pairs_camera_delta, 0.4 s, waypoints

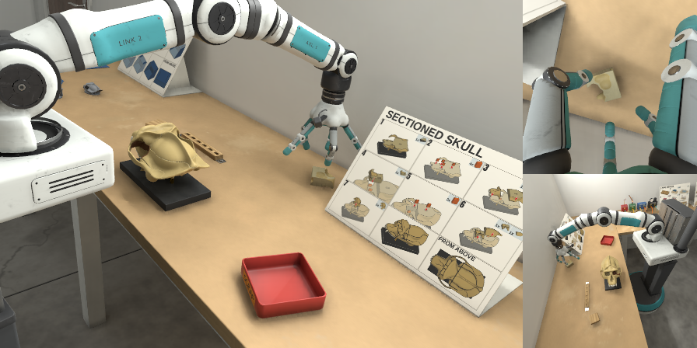R 170 -61 1213, -11 88 46, -16 -47 87, 92, tips 0 -54 147, 113 -37 129, 32 43 147, -31 44 147, -112 -36 130. Base. Camera 1461, 11 -88 -46

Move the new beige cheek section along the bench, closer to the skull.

position x=+3 y=+61 z=+29 grip=+1 thumb thumb_x=+0 thumb_y=+0 thumb_z=+0 index index_x=+0 index_y=+0 index_z=+0 middle middle_x=+1 middle_y=+1 middle_z=+0 ring ring_x=+0 ring_y=+0 ring_z=+0 little little_x=-3 little_y=-1 little_z=-3 | base forward=+0 left=+0 turn_left=+0.0
